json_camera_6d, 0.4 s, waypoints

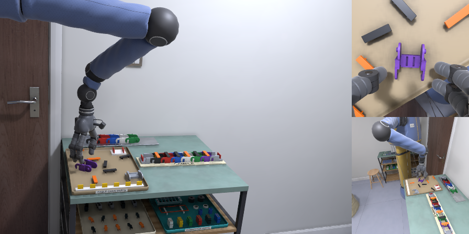R -379 156 1613, -10 95 29, -35 24 -91, 73, tips 0 -49 176, 15 47 178, -15 47 178. Base. Camera 717, 10 -95 -29
{"arm": {"position": [-0.379, 0.156, 1.613], "rotation": [0.932, 0.189, -0.309, -0.349, 0.239, -0.906], "gripper": 0.073, "thumb": [0.000, -0.049, 0.176], "index": [0.015, 0.047, 0.178], "middle": [-0.015, 0.047, 0.178]}, "base": [0.000, 0.000, 0.000]}

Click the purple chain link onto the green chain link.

{"arm": {"position": [-0.382, 0.185, 1.622], "rotation": [0.932, 0.188, -0.309, -0.349, 0.239, -0.906], "gripper": 0.074, "thumb": [0.000, -0.048, 0.176], "index": [0.015, 0.048, 0.178], "middle": [-0.015, 0.047, 0.178]}, "base": [0.000, 0.000, 0.000]}
